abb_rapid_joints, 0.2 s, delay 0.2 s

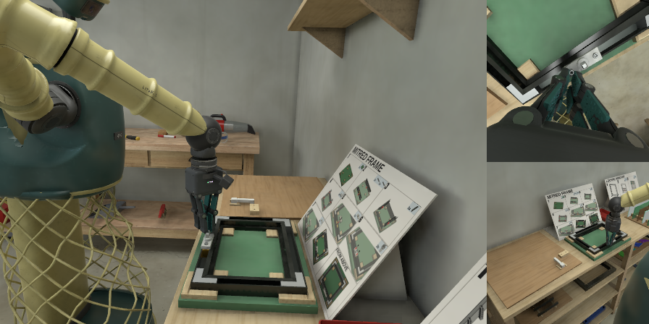R joints 138 54 25 120 -77 -58 -89, 620 -356 938, 1 0 -100, -69 -72 0, 8. Torso joints 654. Camera 814 -1078 1294, -13 96 -25, 99 14 3
MoveAbsJ [137.6,53.8,25.3,119.9,-76.8,-58.1,-88.9], vmax, fine, tool0;
g_MoveTo 7.6;
Set_torso [653.8];

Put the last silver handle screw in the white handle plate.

MoveAbsJ [137.2,53.7,25.1,119.8,-77.0,-57.7,-88.8], vmax, fine, tool0;
g_MoveTo 0.3;
